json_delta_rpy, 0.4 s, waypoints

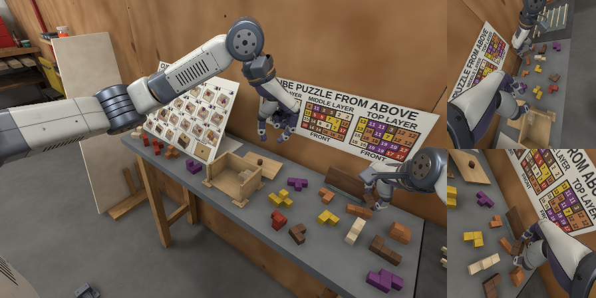R 728 -261 92, 12 -7 -99, 82 58 6, 23, tips 15 20 125, 15 70 126, 6 44 66, -10 42 58, -22 41 53. L 608 -26 230, -13 9 -99, -65 74 15, 13, tips 16 -27 123, 16 -66 124, 6 -44 73, -10 -40 65, -21 -39 59. Camera 198 -224 516, 62 53 -59, 65 -76 0

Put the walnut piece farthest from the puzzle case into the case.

{"right": {"position": {"x": -19.6, "y": 29.7, "z": 10.6}, "rotation": {"roll": 7.5, "pitch": 17.7, "yaw": -18.5}, "grip": 0.08, "thumb": {"thumb_x": 0.8, "thumb_y": 7.8, "thumb_z": -1.1}, "index": {"index_x": 0.8, "index_y": -7.6, "index_z": -1.3}, "middle": {"middle_x": 0.0, "middle_y": 0.1, "middle_z": 0.0}, "ring": {"ring_x": -0.1, "ring_y": 0.1, "ring_z": -0.3}, "little": {"little_x": 0.6, "little_y": -0.8, "little_z": 0.6}}, "left": {"position": {"x": 3.6, "y": -31.5, "z": -9.4}, "rotation": {"roll": -0.1, "pitch": 0.3, "yaw": -3.4}, "grip": 0.21, "thumb": {"thumb_x": -1.0, "thumb_y": 4.6, "thumb_z": 1.2}, "index": {"index_x": -1.1, "index_y": -5.6, "index_z": 1.4}, "middle": {"middle_x": 0.0, "middle_y": -0.1, "middle_z": 1.2}, "ring": {"ring_x": 0.0, "ring_y": 0.0, "ring_z": 1.2}, "little": {"little_x": 0.1, "little_y": 0.0, "little_z": 0.8}}}
